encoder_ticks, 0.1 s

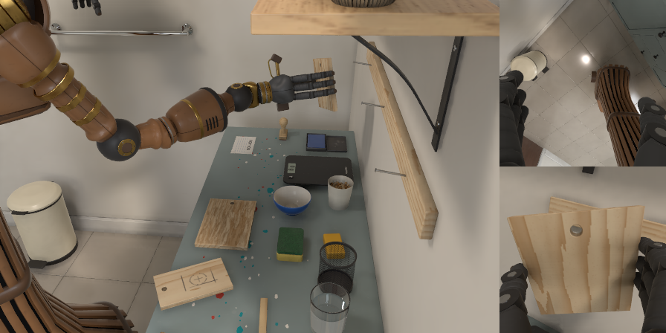R joints 24 -1 72 92 26 -23, 798 -333 337, 90 -43 9, -44 -84 31, 125, tips 0 -75 145, 23 68 147, 0 68 147, -23 68 147. L joints -11 141 121 -48 57 -67, 435 370 487, 0 0 -100, 0 -100 0, 126, tips 0 76 145, 23 -74 147, 0 -74 147, -23 -74 147. Torso joints 911. Camera -31 -1119 777, 50 68 -53, 79 -61 -3
2324,2042,2871,3093,2343,1784,125,0,-75,145,23,68,147,0,68,147,-23,68,147,1926,3650,3423,1501,2693,1285,126,0,76,145,23,-74,147,0,-74,147,-23,-74,147,911

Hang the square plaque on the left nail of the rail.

2366,2022,2831,3107,2425,1818,110,0,-50,152,23,54,150,0,55,150,-23,55,150,1927,3649,3424,1500,2693,1285,126,0,76,145,23,-74,147,0,-74,147,-23,-74,147,911
